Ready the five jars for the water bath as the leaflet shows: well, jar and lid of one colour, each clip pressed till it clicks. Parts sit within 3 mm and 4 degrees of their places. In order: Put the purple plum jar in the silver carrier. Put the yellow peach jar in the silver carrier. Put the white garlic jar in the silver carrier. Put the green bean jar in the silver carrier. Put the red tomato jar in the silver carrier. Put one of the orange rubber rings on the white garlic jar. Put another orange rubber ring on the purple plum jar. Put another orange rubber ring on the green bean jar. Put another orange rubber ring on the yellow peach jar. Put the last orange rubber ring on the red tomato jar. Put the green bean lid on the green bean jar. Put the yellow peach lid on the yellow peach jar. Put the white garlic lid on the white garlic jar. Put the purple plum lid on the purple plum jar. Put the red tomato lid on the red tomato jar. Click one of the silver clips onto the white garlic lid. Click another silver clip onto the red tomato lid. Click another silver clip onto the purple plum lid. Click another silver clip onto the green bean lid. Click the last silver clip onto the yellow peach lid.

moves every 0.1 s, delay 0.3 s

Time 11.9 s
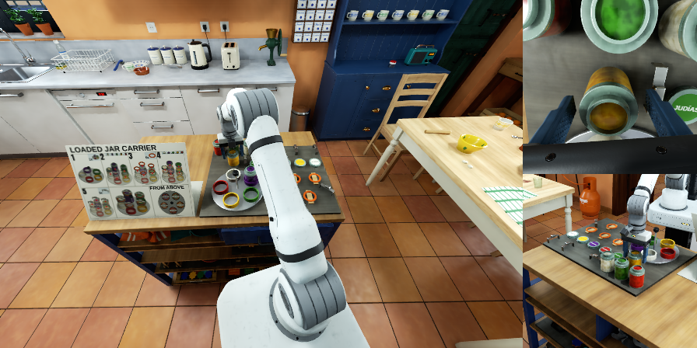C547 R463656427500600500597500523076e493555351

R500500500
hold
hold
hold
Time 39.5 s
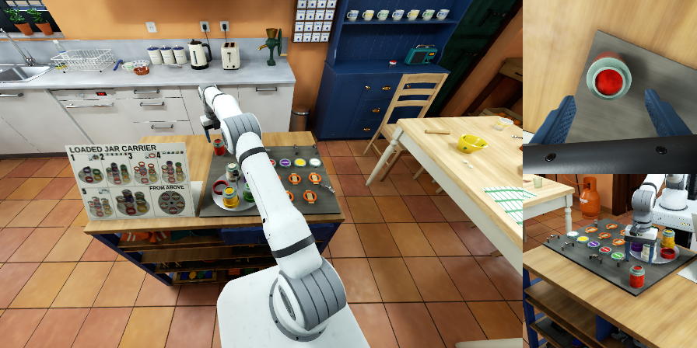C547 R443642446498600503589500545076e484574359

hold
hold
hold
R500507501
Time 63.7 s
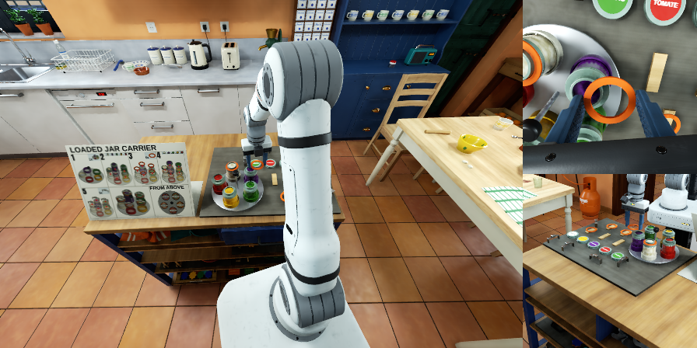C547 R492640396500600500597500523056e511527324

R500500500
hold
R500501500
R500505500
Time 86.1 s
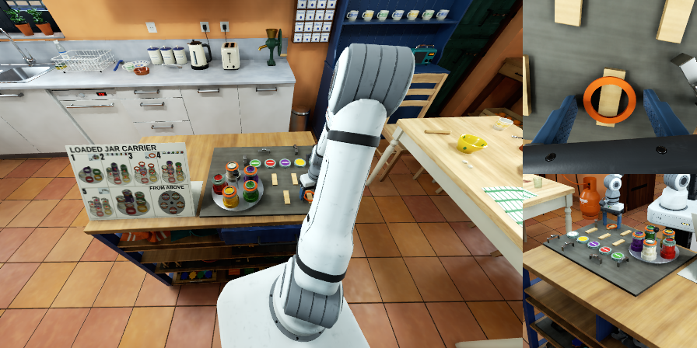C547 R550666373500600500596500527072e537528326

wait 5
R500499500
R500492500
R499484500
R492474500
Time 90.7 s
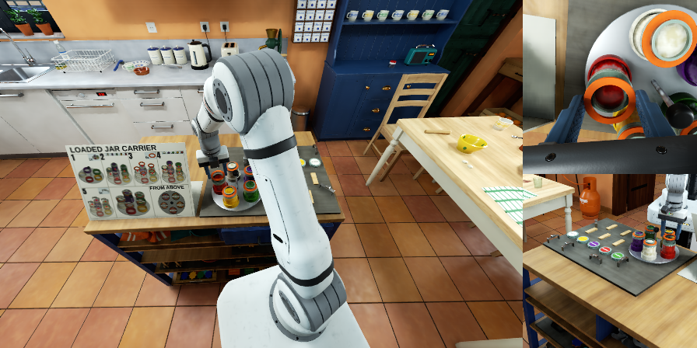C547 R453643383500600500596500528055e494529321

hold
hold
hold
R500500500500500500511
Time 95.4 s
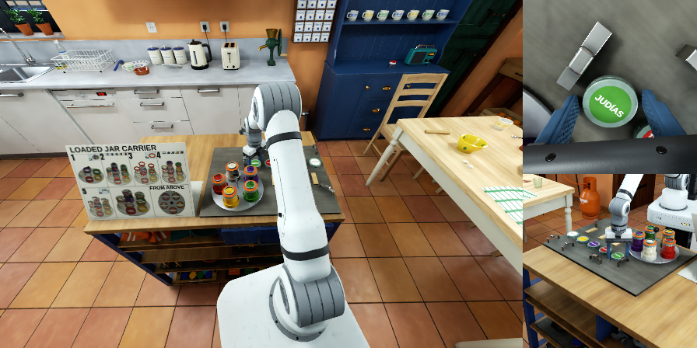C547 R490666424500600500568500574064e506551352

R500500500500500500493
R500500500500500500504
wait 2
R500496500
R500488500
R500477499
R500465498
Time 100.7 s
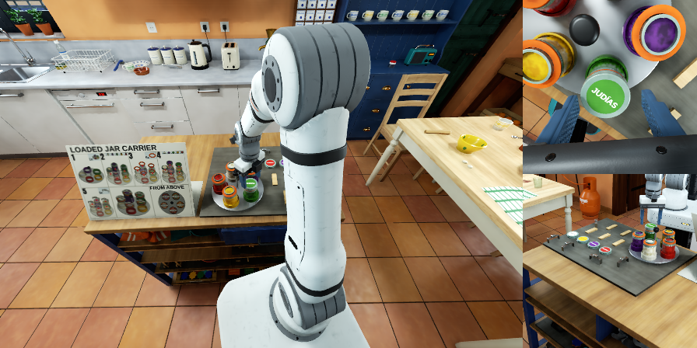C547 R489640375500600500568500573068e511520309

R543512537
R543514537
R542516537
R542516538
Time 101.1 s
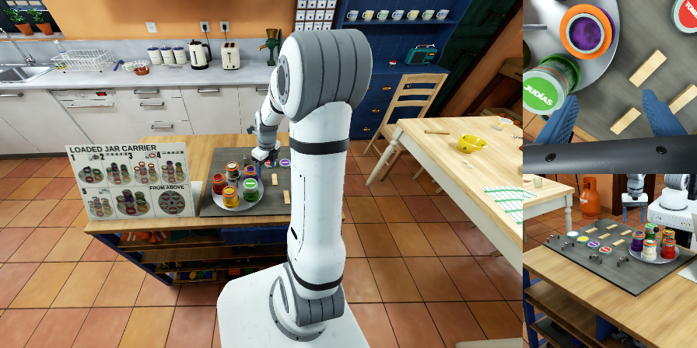C547 R504640388499600500568501573074e516523316

R542516537
R542516537
R542515537
R540514535
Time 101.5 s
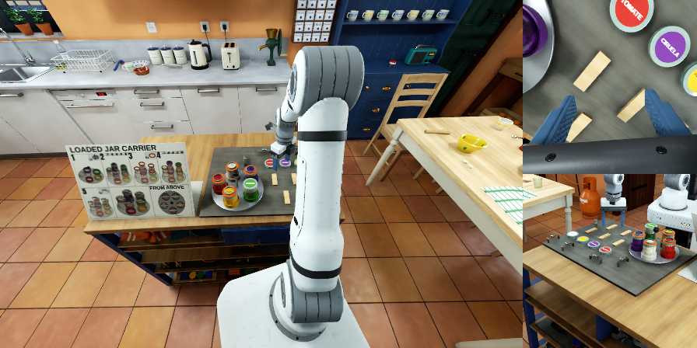C547 R522646404499600500568501573075e522529330

R536513531
R528511525
R520508518
R512504510
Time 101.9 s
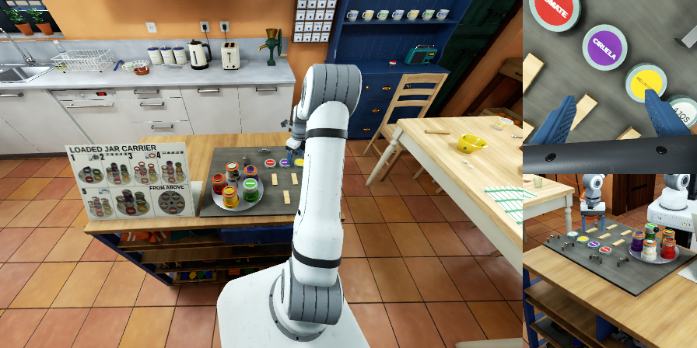C547 R539652419499600499568501573075e530539343

R505501504
hold
R500500500
hold
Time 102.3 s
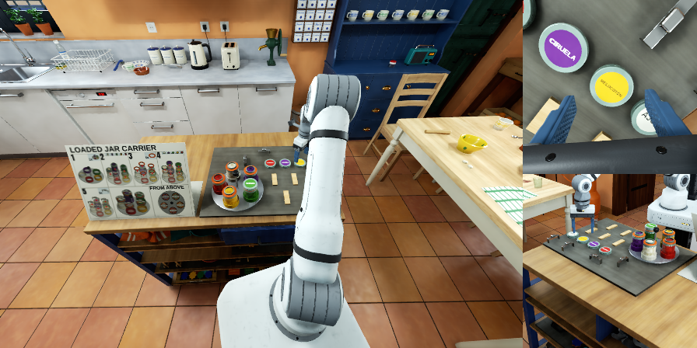C547 R546655425500600500568501573075e534546349

R500505500
R500513500
R500519500
R500521500
R500518500
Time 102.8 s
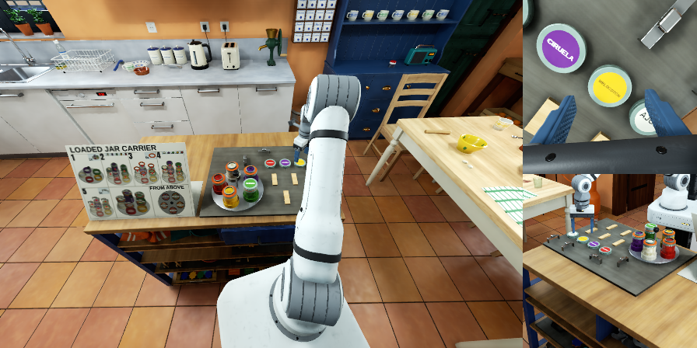C547 R547656426500600500568500573075e535546349

R500514499
R500508500
R500503500
hold
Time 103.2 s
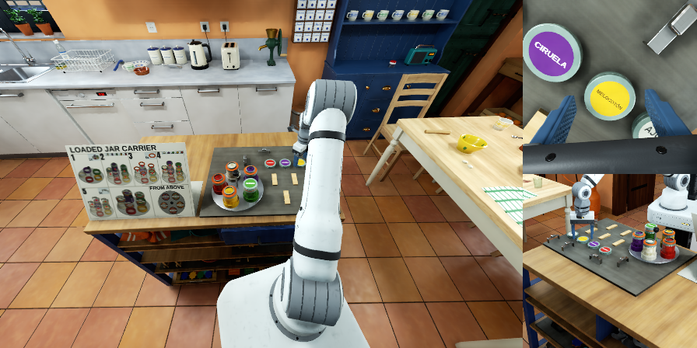C547 R547664426500600500568500573075e535550353

R500500500500500500476
hold
hold
hold
hold
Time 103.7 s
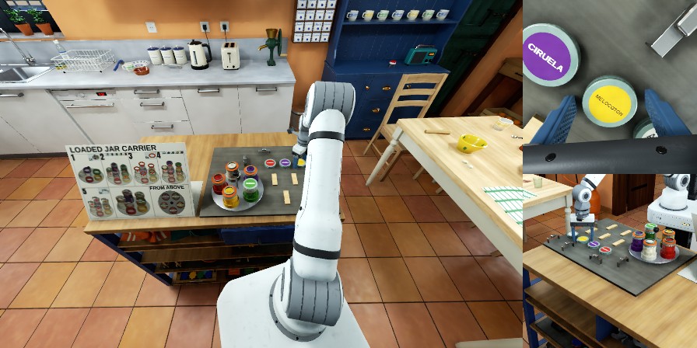C547 R547666426500600500568500573075e535551353

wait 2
R500500500500500500493
R500500500500500500504
hold
R500499500
R500493500
R499484499
R495472496
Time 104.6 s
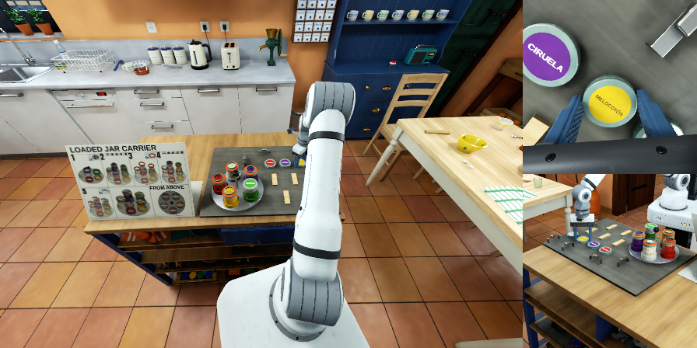C547 R547666426500600500568500573057e535551353

R490466493
R487473491
R487485491
R492494494
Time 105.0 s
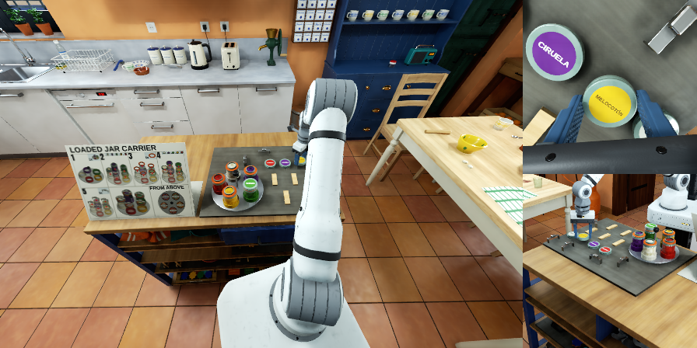C547 R546660425500600500568500573057e534548351

hold
hold
hold
R492497495
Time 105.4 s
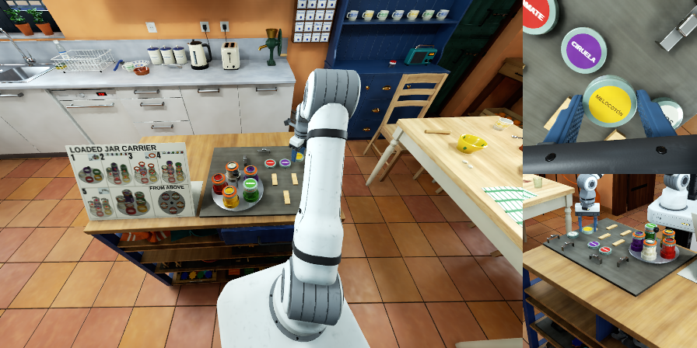C547 R541653422500600500568500573057e532542346

R483493489
R473488482
R467485477
R461483473
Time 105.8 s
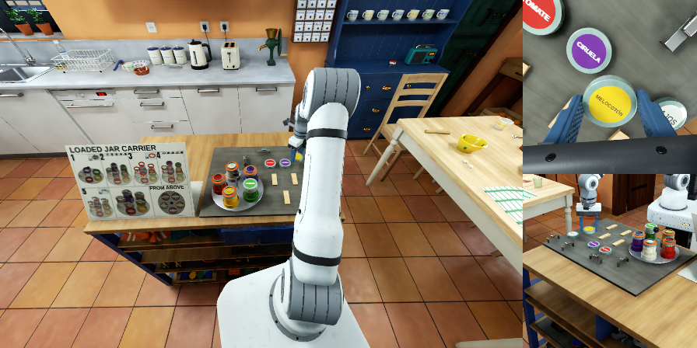C547 R539652420500600500568500573057e531542345

R457482471
R456482470
R456482470
R456481470
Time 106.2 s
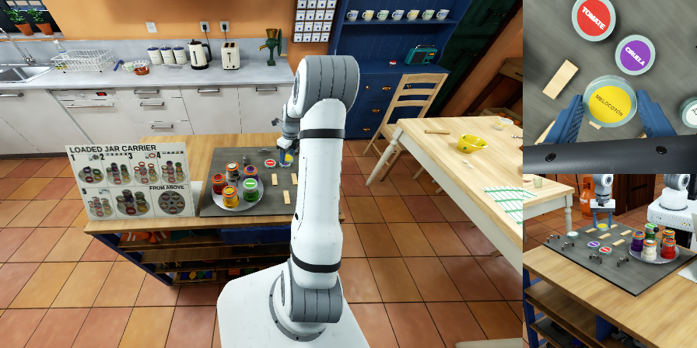C547 R525646411500600500568500573057e525534337

R455481470
R456482469
R456482469
R456482470
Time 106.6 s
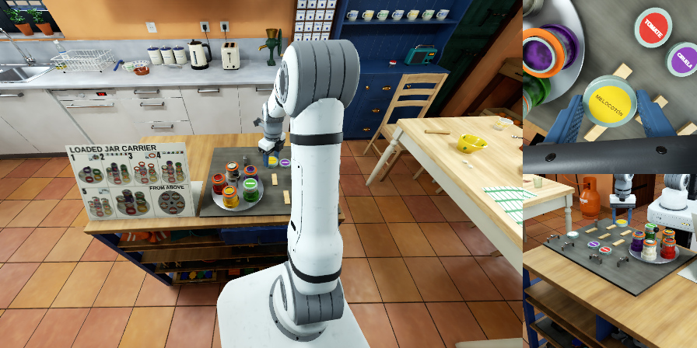C547 R506638398500600500568499573057e517527325

R455483470
R455487470
R455492470
R461504474
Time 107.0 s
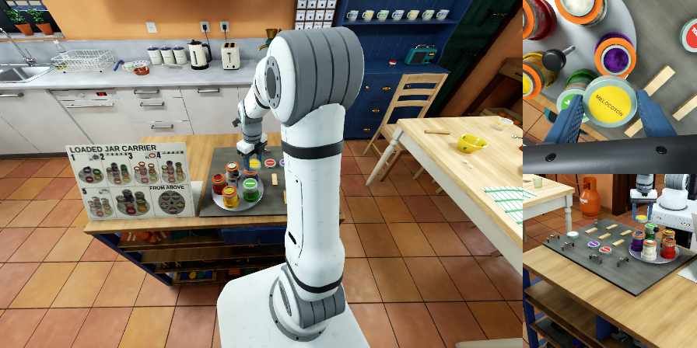C547 R488631386500600500568499573057e512522313

R469515479
R481520488
R491518495
R498510498
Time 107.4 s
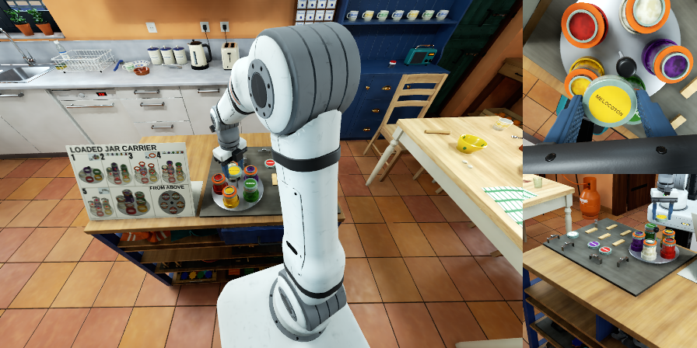C547 R471630374501600500568499573057e508520306

R500503500
hold
hold
R499502495
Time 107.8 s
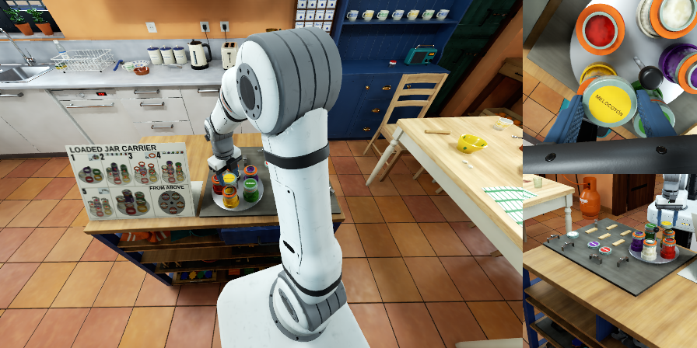C547 R467636371500600500568500573057e504521308

R499505489
R499507487
R499508489
R500510492
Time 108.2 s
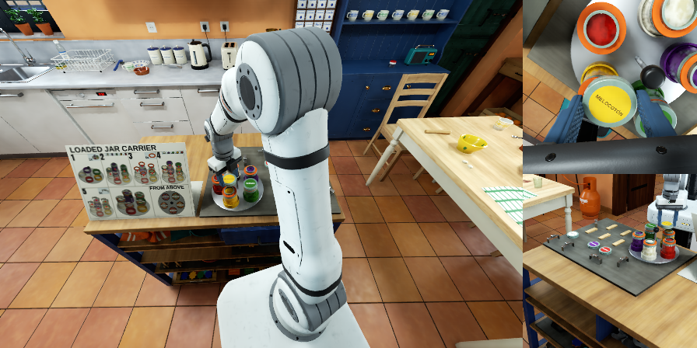C547 R467637370500600500568500573057e504521308

R500512494
R500511496
R500510498
R500508500
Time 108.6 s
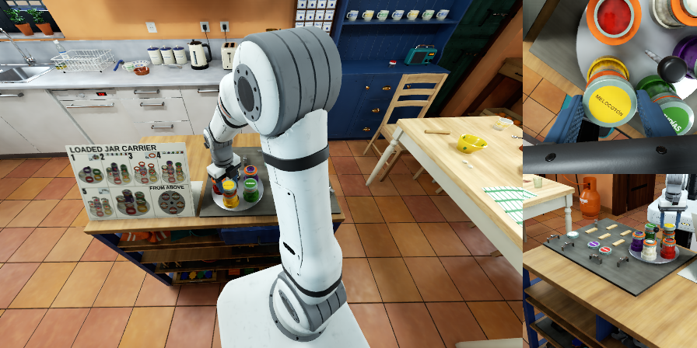C547 R466641366500600500568500573057e504521307

R500506500
hold
hold
R500500500
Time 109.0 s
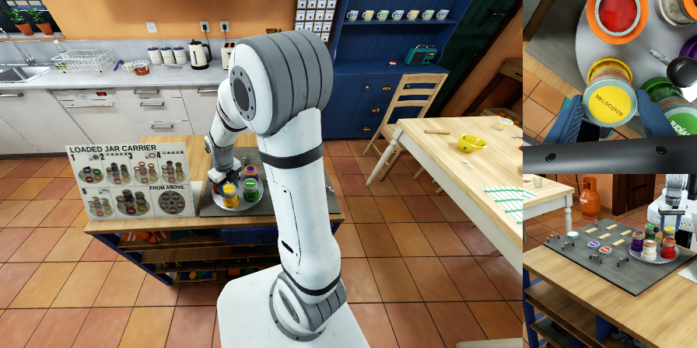C547 R466645365500600500568500573057e502522309

hold
R500500500500500500514
R500500500500500500511
hold
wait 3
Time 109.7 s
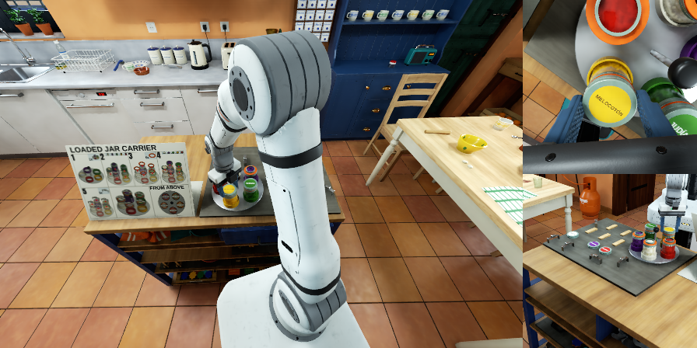C547 R466645365500600500568500573057e502522310

R500498500
R500491500500502500500
R502483502500503500507
R512477507500504500500
R524476515500504500500
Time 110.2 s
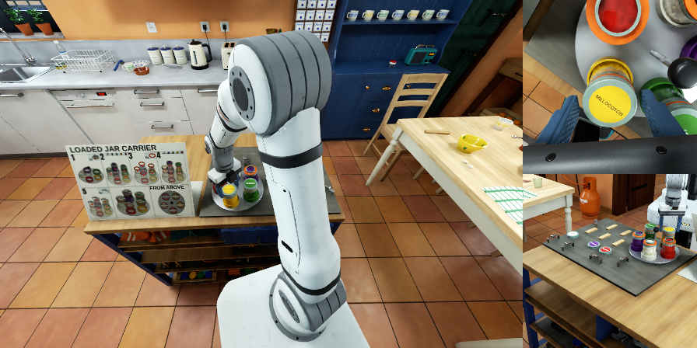C547 R466645365500600500568500573068e502522309

R537484523500504500500
R545495528500504500500
R549505530500504500500
R550510530500504499500
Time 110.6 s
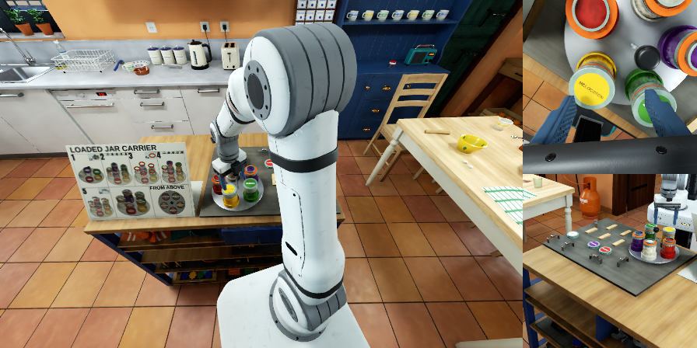C547 R473636370500600500572500569075e507520306

R550512530500504499500
R550512531500504499500
R550513531500504499500
R550512530501504499500
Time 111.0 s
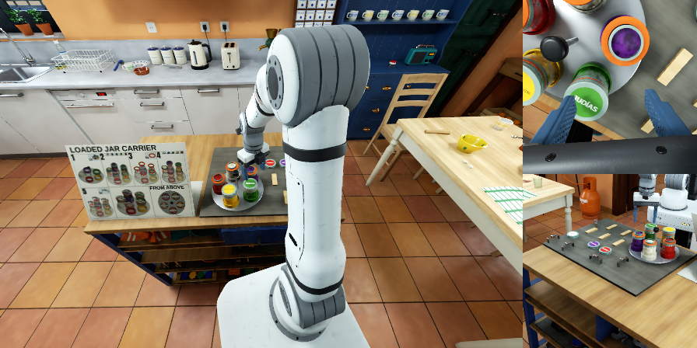C547 R493638382500600500576501565075e512521311

R549512530501504500500
R549513530501504500500
R550514530500504499500
R550513530500504499500
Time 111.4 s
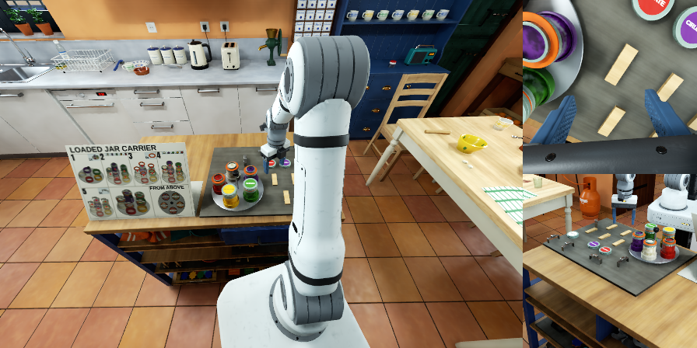C547 R514643394500600500580500560075e519525322

R549512530500504499500
R549512530501504499500
R549513531501504499500
R548513530501504500500
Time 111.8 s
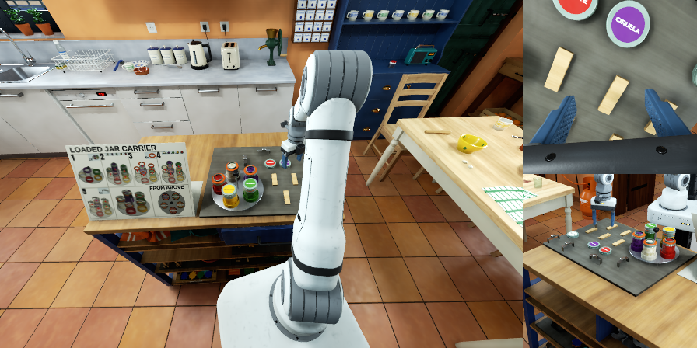C547 R534648407499600499583501555075e527532333

R544511527500504500500
R538509522500504499500
R528507517500504499500
R518505511501504500500
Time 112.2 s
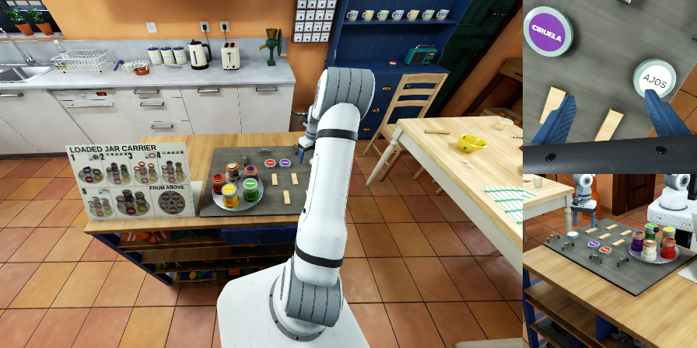C547 R555653420499600500586501550075e537541344

R509502506
R503500502
R500500500
hold
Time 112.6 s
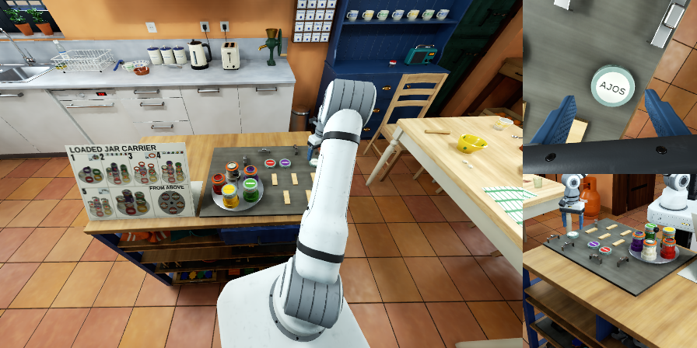C547 R565655426500600500589500546075e543549350

R500501500
R500508500
R500516500
R500521500
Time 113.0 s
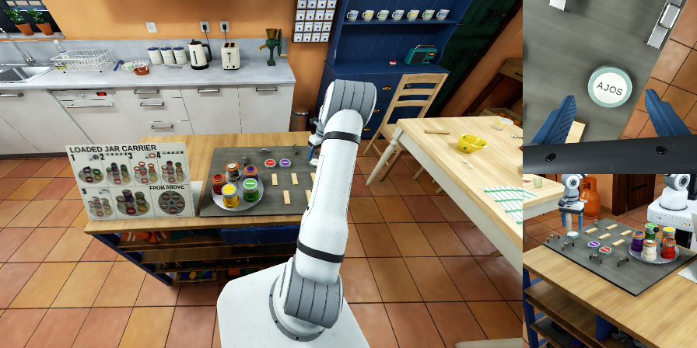C547 R566656426500600500589500546075e544549350

R500520500
R500516499
R500511499
R500506500
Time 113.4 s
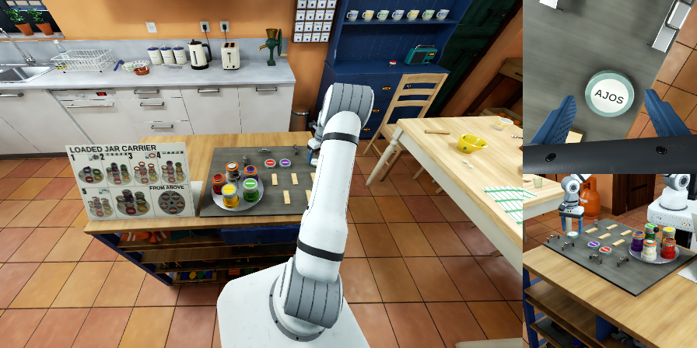C547 R566662427500600500589500546075e545552352

hold
hold
R500499499500500500476
hold
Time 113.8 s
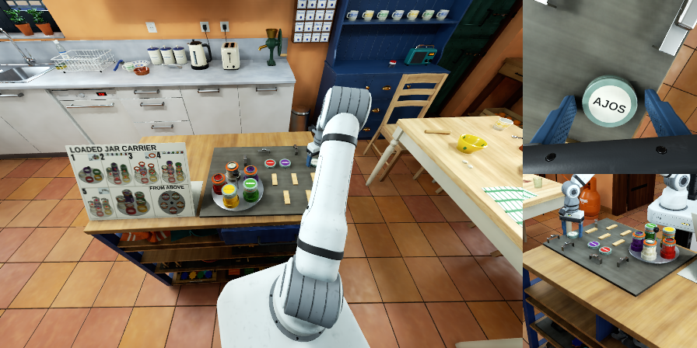C547 R566666426500600500589500546075e545554354

R500500500
hold
hold
hold
hold
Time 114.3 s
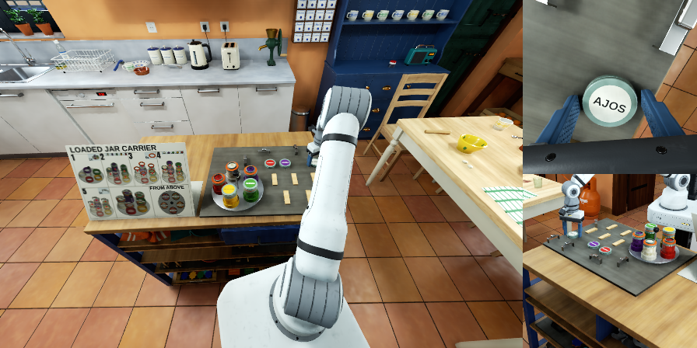C547 R566666426500600500589500546063e545554354

R500500500500500500493
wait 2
R500499500
R500492500
R499483499
R495472498
R490466498
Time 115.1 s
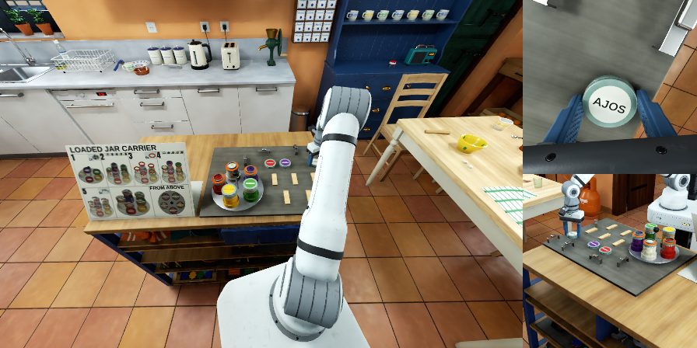C547 R566666426500600500589500546057e545554354

R486472497
R486484497
R491494498
hold
